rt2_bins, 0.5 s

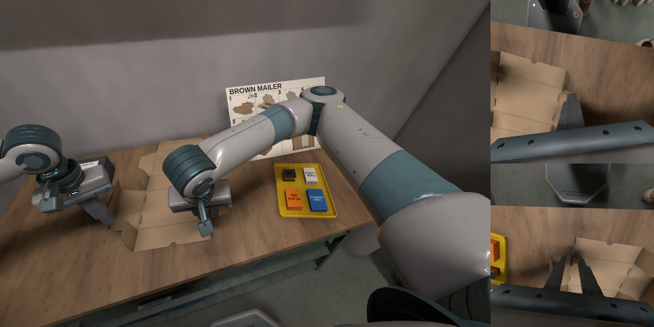R 432 16 962, 24 -2 -97, 7 100 0, 32. L 476 284 967, 0 0 -100, -34 94 0, 0. Base. Head -14 46. Camera 134 -17 1460, 67 -17 -72, -24 -97 0

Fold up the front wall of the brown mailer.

0 128 128 128 128 128 128 191 131 128 138 128 128 161 255 128 128 128 128 128
